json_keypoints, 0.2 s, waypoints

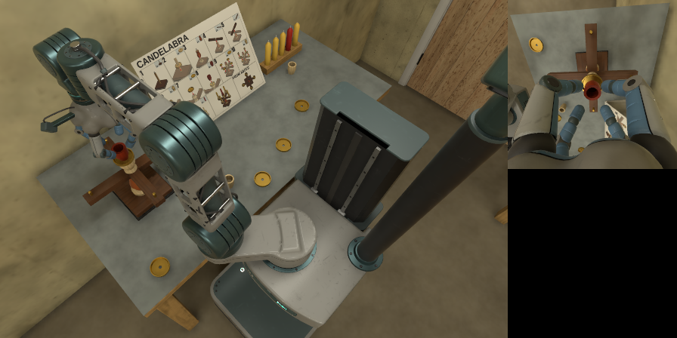R 224 -437 268, 0 0 -100, -75 -67 0, 50, tips 0 -35 158, 34 0 158, 0 34 157, -34 0 158. Base. Camera 330 137 938, -37 -36 -86, -71 71 1
{"arm": {"points": [224.2, -437.8, 388.0, 250.6, -414.1, 268.2, 198.4, -460.7, 267.9], "thumb": [0.0, -34.7, 157.7], "index": [34.2, 0.0, 157.6], "middle": [0.0, 34.3, 157.2], "ring": [-34.3, 0.0, 157.7]}, "base": [0.0, 0.0, 0.000]}

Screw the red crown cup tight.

{"arm": {"points": [224.4, -437.8, 369.7, 250.8, -413.8, 249.9, 198.2, -460.8, 249.6], "thumb": [0.0, -34.9, 157.8], "index": [34.7, 0.0, 157.7], "middle": [0.0, 34.3, 156.8], "ring": [-34.5, 0.0, 157.8]}}
